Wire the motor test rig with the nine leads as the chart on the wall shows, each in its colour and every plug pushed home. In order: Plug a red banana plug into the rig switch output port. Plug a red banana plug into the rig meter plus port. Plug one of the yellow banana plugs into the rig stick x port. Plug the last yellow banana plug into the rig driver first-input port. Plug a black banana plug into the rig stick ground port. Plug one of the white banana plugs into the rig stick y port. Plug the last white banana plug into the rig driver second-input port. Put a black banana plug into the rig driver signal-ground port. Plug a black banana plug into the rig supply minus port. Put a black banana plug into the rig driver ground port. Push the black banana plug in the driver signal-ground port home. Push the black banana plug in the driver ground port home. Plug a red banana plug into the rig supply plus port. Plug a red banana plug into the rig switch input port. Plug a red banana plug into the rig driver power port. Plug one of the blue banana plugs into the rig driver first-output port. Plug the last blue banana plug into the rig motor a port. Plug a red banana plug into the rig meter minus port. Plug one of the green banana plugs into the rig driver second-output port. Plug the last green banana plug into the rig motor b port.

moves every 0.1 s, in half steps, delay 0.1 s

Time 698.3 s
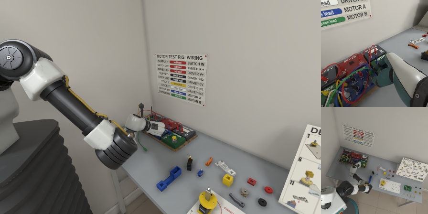C524 R490628451507574567599502487001t515533624i517555626m506543568r490541560l479541554e460573344

R497506502
hold
hold
hold
hold
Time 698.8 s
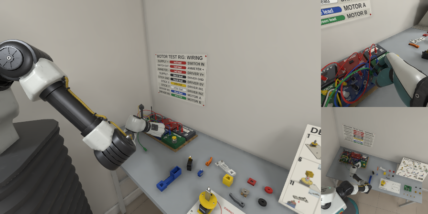C524 R490629451507574567599502487001t515533624i517555626m506543568r490541560l479541554e459574345

hold
R499500498
R499504498
R499506498
R498506501
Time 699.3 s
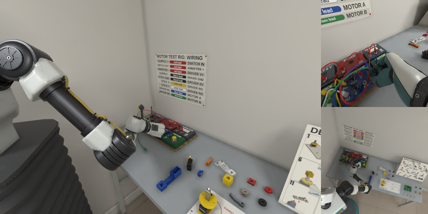C524 R490630451507574567599502487001t516533624i517555626m506543568r490541560l479541554e459574345

R498504501t500507498i501493497m500501499r500501499
R498504501t500508498i501492497m500501498r500501498l500500499
R498506501t500509498i501492497m500501498r500501497l500501498
Rt500510497i501491497m500500497
R497502502t500505498i501495498m500500497r499501498l500501498
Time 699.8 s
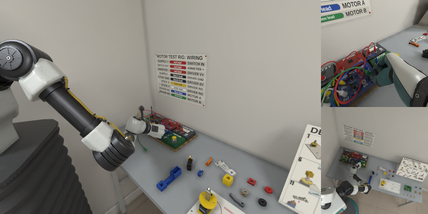C524 R490631451507574567599502487000t516538623i517550624m506545566r490542558l479541553e458575345

Rt501506498i501494498r499501498
Rt500501501i500501501m500499510r500498509l500497508
hold
Rt500502501
Rt500504500
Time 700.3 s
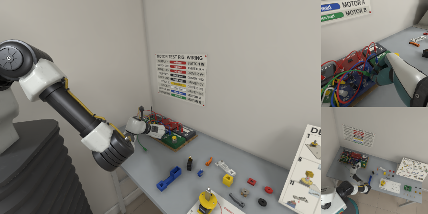C524 R490632451507574567599502487000t515538624i517551625m506543573r490540565l478539559e458576345

Rt500505500
Rt500503499i500498499l501500499
Rt500505498i500495498m500500498r500500498l501501498
Rm500500497r500500497l501500497
Ri501495499m500500497r500500497
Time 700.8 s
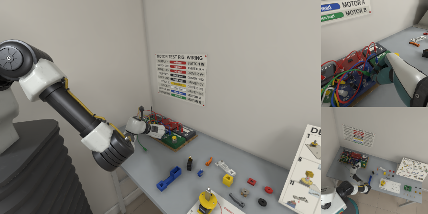C524 R490632451507574567599502487000t515540624i517551625m506543573r490541565l479539559e458576345

Rm500500497r500500497l500500498
hold
R498496501t500502499i500498499
Rt500496500i499506500m500500502r500500502l500500501
R498494501497500500500t501490500i498516501m500500504l500500502
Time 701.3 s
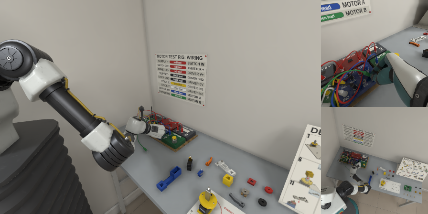C524 R490632451507574567599502487000t514538624i517550625m506543569r490540562l479539556e458576345

R498494501496498501500t501490500m500500505r500500503
R498492501490496500500i499511499l500500502
R500494503484492499500t500497500r500500502
R498492507477490499500
R495490511474488499500
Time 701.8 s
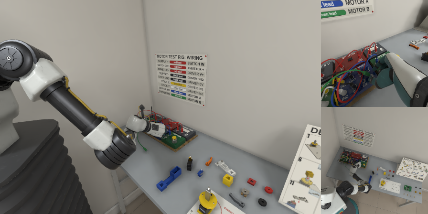C524 R490631451505579562600501491011t515528624i515565625m507544575r490540566l478539559e459575346

R496490515472488499500
R496490518470488500500
R494490519470488500500
R493490518470486500500
R495494516472488499500
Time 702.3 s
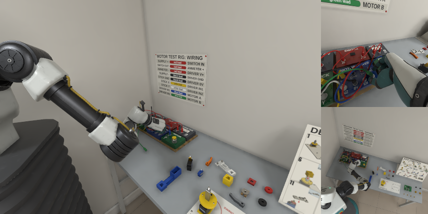C524 R489630454500591542600500501011t515528624i515565625m507544575r490540566l478539559e461574353

R496496515474490499500
R495498511483492500500
hold
hold
hold
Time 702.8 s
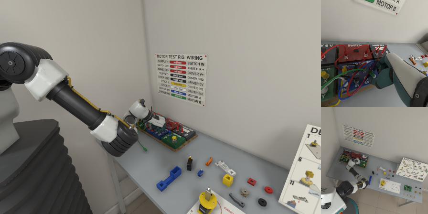C524 R488630456497596527600500508011t515528624i515565625m507544575r490540566l478539559e459575360

hold
hold
hold
R495498504490494497500t500505500i500495500
R495500506482488496500
R493500508483488497500t500505500i501494500
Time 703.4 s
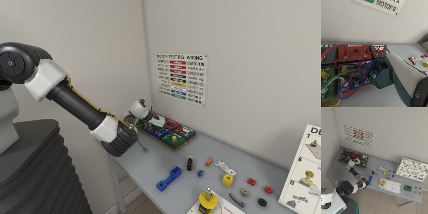C524 R488630456498597526600500509010t515529624i515565626m507544575r490540566l478539559e459575360

Rt500504500i501494500
Rt500504500i501494500
Rt499504500
Rt500504499i501494498m500500499
Rt501510497i502489496m500500497r500500497l501500498
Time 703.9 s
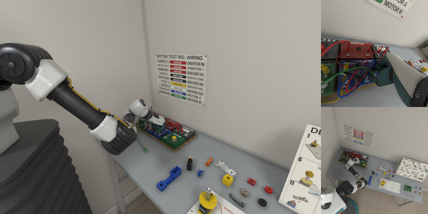C524 R488630456498598519599500514002t515534625i516558626m506544575r490540566l478539559e457576363

Rt501511497i502488496
Rm500500497r500500497l501501497
Rm500500497r500500497
Rm500500497r500500497l500500498
Rm500500497r500500497l500500498
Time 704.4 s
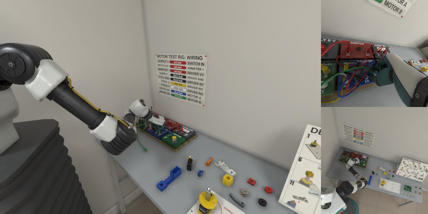C524 R488630457498598519599500514000t515535625i516557626m507544571r490540562l479540556e457576363

hold
Rm500500497r500500497l500501498
R500496497507502502500
R501496494518508504500m500500497r500501498l500501498
R502496489528512507500
R502496489530512508500m500501497r499501499l500501498
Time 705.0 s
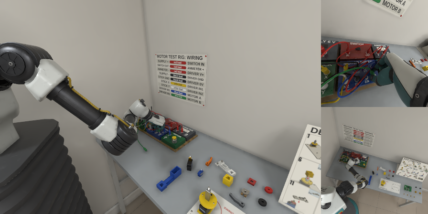C524 R488630456497597523599500512000t515535625i516557626m507544566r490540558l479541553e459575361

R502494486530512508500
R502496489530514508500r499501499
R502496489532514509500
R502498489532512509500
R502498489530512508500r500501499
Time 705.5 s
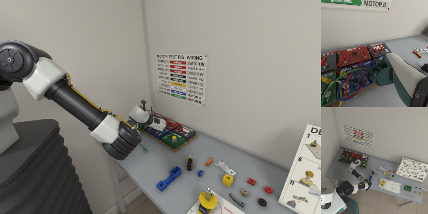C524 R489630454495588548600505502001t515535625i516557626m507545563r490542557l478542551e463572351

R500500490530512508500
R499500488530514508500
R499500488532514509500
R498502491525510507500
hold
